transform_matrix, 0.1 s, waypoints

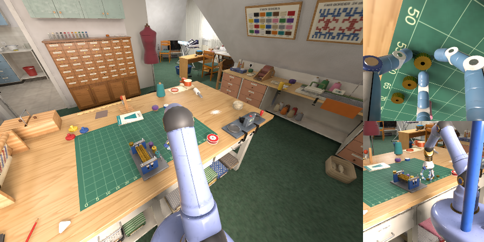R 546 -170 18, 0 0 -100, 100 -2 0, 38, tips 0 -27 147, 23 13 146, -23 13 147. Camera 14 105 689, 68 -42 -60, -52 -85 0
matrix: 0.024 1.000 0.003 0.546 1.000 -0.024 0.001 -0.170 0.001 0.003 -1.000 0.018; gripper: 0.038; thumb: 0.000 -0.027 0.147; index: 0.023 0.013 0.146; middle: -0.023 0.013 0.147

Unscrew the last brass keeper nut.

matrix: 0.024 1.000 0.003 0.546 1.000 -0.024 0.001 -0.170 0.001 0.003 -1.000 0.038; gripper: 0.037; index: 0.024 0.013 0.146; middle: -0.024 0.013 0.147
